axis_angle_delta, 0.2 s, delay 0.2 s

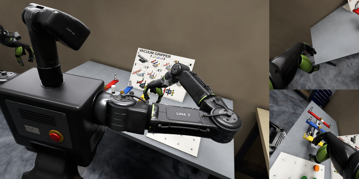R 361 -285 155, 0 0 -100, 33 94 0, 42, tips 15 18 124, 23 76 125, 6 75 125, -10 40 66, -21 39 60. L 328 421 266, 0 0 -100, -100 0 0, 42, tips 15 -19 124, 23 -76 125, 6 -76 125, -10 -40 66, -21 -39 59. Base. Camera -358 -343 660, 83 18 -53, 25 -97 6

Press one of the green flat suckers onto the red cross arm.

right position: 1.3 -6.1 -3.9; rotation: -0.01 -0.02 -1.00 17.8; gripper: 4.9; thumb: 0.0 -0.4 0.0; index: 0.0 0.2 0.0; middle: 0.0 0.4 0.0; ring: 0.0 0.0 -0.1; little: 0.0 0.0 0.0
left position: 0.0 0.0 0.0; gripper: 4.3; thumb: 0.0 0.0 0.0; ring: 0.0 0.0 0.0; little: 0.0 0.0 0.0
base: 0.0 0.0 0.0
